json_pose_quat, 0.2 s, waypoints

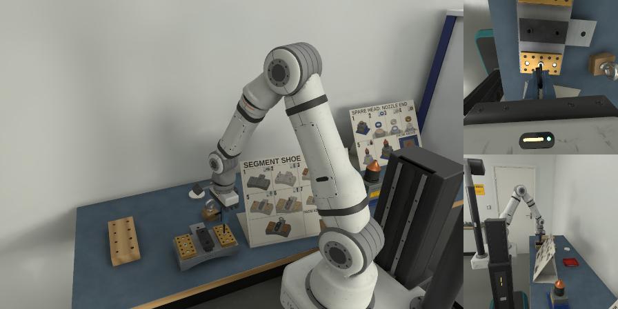R 182 -391 124, 0 -1 -100, 4 -100 1, 5. Base. Camera 543 343 806, -41 -78 -47, -88 47 0
{"arm": {"position": [0.182, -0.391, 0.124], "rotation": [0.003, 1.000, 0.021, 0.001], "gripper": 0.005}, "base": [0.000, 0.000, 0.000]}

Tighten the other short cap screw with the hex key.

{"arm": {"position": [0.183, -0.392, 0.124], "rotation": [0.002, 1.000, 0.021, 0.001], "gripper": 0.000}}
